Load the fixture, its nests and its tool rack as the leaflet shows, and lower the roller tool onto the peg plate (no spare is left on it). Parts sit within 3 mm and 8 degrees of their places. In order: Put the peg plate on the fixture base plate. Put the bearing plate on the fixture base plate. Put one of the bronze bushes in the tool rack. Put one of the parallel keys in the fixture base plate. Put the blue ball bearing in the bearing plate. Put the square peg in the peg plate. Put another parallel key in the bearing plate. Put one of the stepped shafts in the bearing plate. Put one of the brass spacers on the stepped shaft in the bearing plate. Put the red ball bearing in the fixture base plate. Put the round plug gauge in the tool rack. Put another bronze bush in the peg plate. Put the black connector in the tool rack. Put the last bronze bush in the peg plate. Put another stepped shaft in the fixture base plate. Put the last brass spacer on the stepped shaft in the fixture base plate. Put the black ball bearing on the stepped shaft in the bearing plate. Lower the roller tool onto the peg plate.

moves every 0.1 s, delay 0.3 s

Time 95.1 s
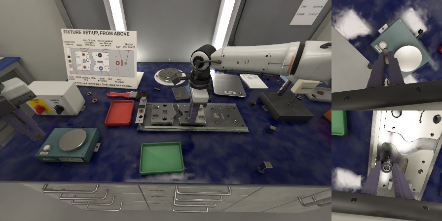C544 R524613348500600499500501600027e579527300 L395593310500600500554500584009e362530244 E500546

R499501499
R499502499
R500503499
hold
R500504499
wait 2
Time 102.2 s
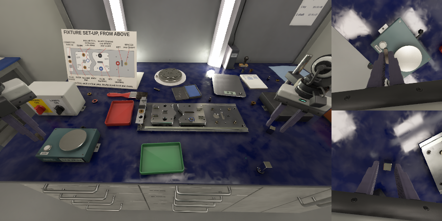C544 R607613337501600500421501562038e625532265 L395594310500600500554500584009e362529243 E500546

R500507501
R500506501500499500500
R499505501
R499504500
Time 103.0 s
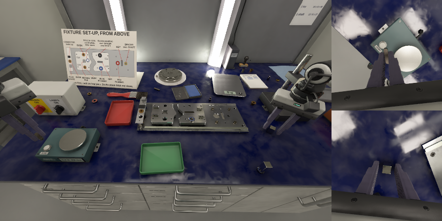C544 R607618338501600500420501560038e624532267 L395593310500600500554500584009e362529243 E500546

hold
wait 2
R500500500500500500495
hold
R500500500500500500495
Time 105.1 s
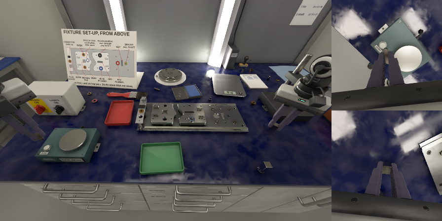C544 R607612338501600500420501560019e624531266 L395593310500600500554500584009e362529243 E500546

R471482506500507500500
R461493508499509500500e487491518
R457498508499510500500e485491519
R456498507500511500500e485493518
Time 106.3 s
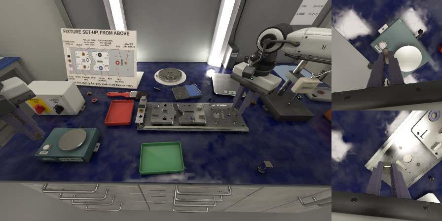C544 R563599346501600499447501585019e607522284 L395593310500600500554500584009e362529243 E500546

R457498508500510500500e469495517
R457498507501510500500e467495516
R457499508501510500500e466498514
R457500509500511501500
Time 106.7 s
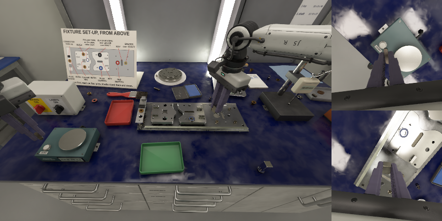C544 R544598349500600499461501592019e595521293 L395593310500600500554500584009e362529243 E500546

R456499509500511501500
R457498508501510500500
R457497509501510500500
R458498509501510500500
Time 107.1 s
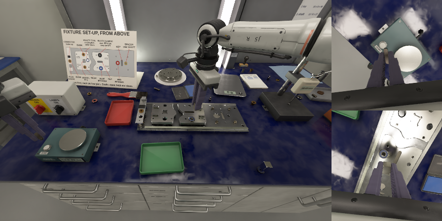C544 R525598353500600499477501597019e579521299 L395593310500600500554500584009e362529243 E500546

R461500509501509500500
R464502508501508500500
R472508506501506501500
R481515504501504501500
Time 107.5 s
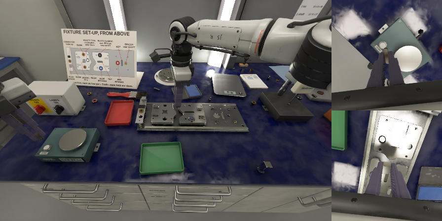C544 R506598356501600499492501600019e560523303 L395593310500600500554500584009e362529243 E500546

R490518504500502500500
R496518502500501500500
R499514501
R500509501
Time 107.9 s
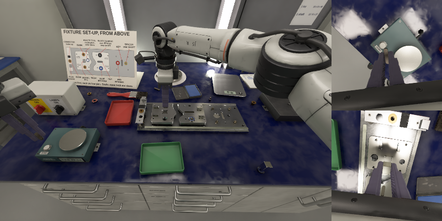C544 R495602358500600499501501600019e546527303 L395593310500600500554500584009e362529243 E500546

R500504501
hold
hold
hold
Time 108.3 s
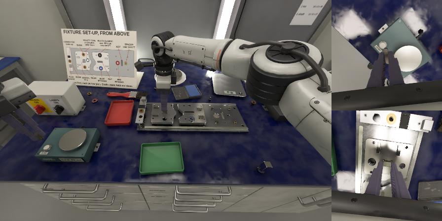C544 R494607359500600499501501600019e543531303 L395593310500600500554500584009e362529243 E500546

hold
R500501500
R500502500
R501502500
R500502500
R500503500
R499504500
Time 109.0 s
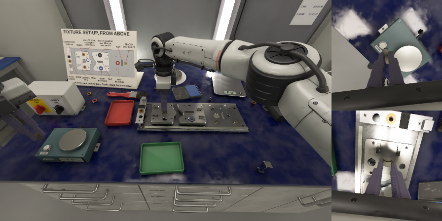C544 R494608359500600499501501600019e543532303 L395593310500600500554500584009e362529243 E500546

R500503500
R500503500
R500502500
R500501500
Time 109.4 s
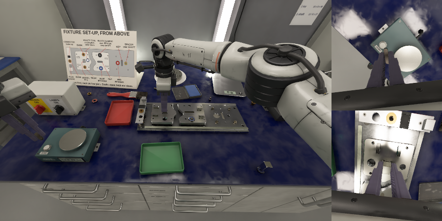C544 R494609359500600499501501600019e543533303 L395593310500600500554500584009e362529243 E500546

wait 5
R501502501
hold
hold
hold
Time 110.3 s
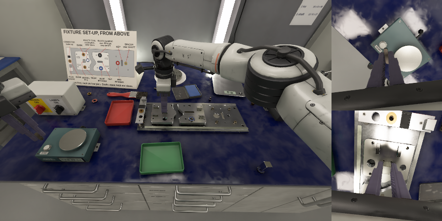C544 R494610359500600499501501600019e543533303 L395593310500600500554500584009e362529243 E500546

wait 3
R500503501
R500504501
hold
R500505500
R500506500
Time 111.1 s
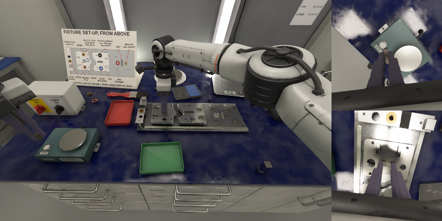C544 R494610359500600499501501600019e543533303 L395593310500600500554500584009e362529244 E500546

R500507500
R501507500
R501508500
hold
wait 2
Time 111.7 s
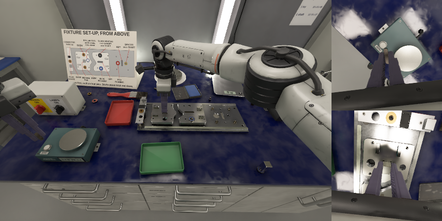C544 R494610359500600500501500600019e543533303 L395593310500600500554500584009e362529244 E500546

hold
hold
hold
R501500500
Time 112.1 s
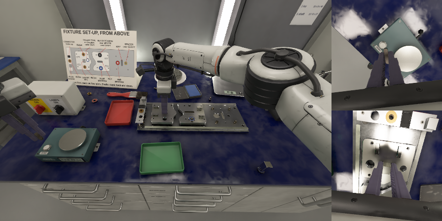C544 R495612359500600499501501600019e543534303 L395593310500600500554500584009e362529243 E500546

R501501500
R501502499
R500502499
R500502499
R500503499
hold
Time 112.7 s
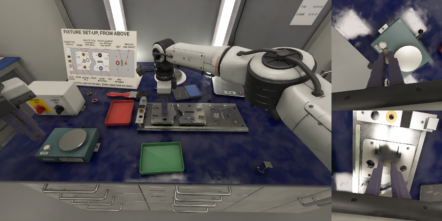C544 R495612359500600500501500600019e544534303 L395593310500600500554500584009e362529243 E500546

R500504499
R499504500
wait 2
R499504499500500500516
R499503499
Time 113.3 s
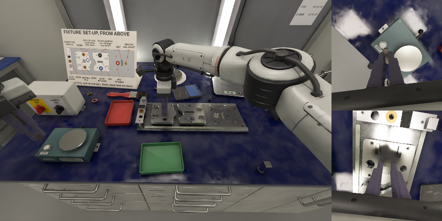C544 R495612359500600500501500600019e543534303 L395593310500600500554500584009e362529244 E500546

hold
hold
hold
hold
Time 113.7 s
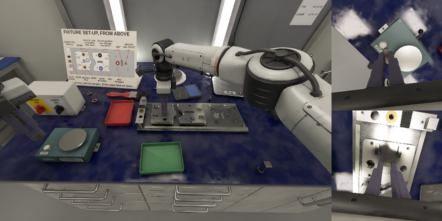C544 R494612359500600500502500600025e543534303 L395593310500600500554500584009e362529244 E500546

hold
R500493500
R500485500
R500478499
R501473497
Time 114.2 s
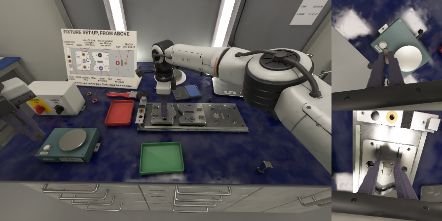C544 R494613359500600500501500600035e543534303 L395593310500600500554500584009e362529243 E500546

R509471490
R518472482
R526480476500499500500e544474497
R530489471e547478494
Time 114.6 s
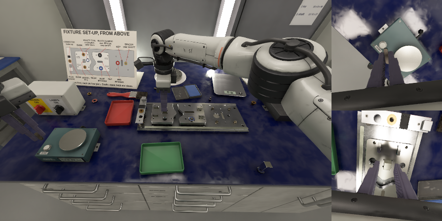C544 R495604358500600500501500600035e545529303 L395593310500600500554500584009e362529243 E500546

R533492471e546483492
R534492473
R533491472498499500500
R532491470
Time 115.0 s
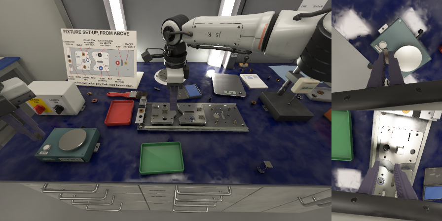C544 R505595348500600501500499600035e563518301 L395593310500600500554500584009e362529243 E500546

R532491470
R532492470499499500500
R533492469
R533491469
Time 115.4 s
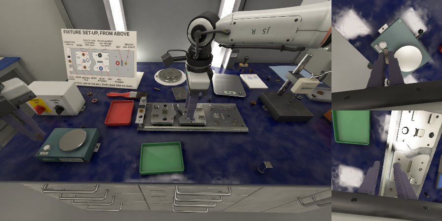C544 R519591336500600500499500600035e582513296 L395593310500600500554500584009e362529243 E500546

R532490469e532494474
R531489470499499499500
R531489470
R531491469
